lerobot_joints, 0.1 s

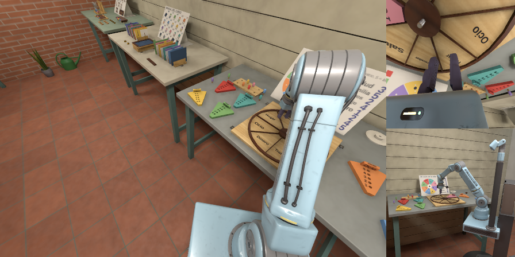R joints -1 35 -23 92 -3 66 -53, 585 -134 953, 1 0 -100, -14 99 0, 23. Torso joints 464. Base. Camera 17 197 1448, 64 11 -76, 16 -99 0
{"j1.pos": -1.3, "j2.pos": 34.5, "j3.pos": -23.4, "j4.pos": 91.7, "j5.pos": -2.6, "j6.pos": 66.5, "j7.pos": -53.4, "grip.pos": 32, "t1.pos": 464.2, "forward.pos": 0.0, "left.pos": 0.0, "turn_left.pos": 0.0}

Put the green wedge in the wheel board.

{"j1.pos": -4.3, "j2.pos": 35.9, "j3.pos": -20.5, "j4.pos": 88.3, "j5.pos": -4.7, "j6.pos": 68.0, "j7.pos": -55.5, "grip.pos": 32, "t1.pos": 464.2, "forward.pos": 0.0, "left.pos": 0.0, "turn_left.pos": 0.0}
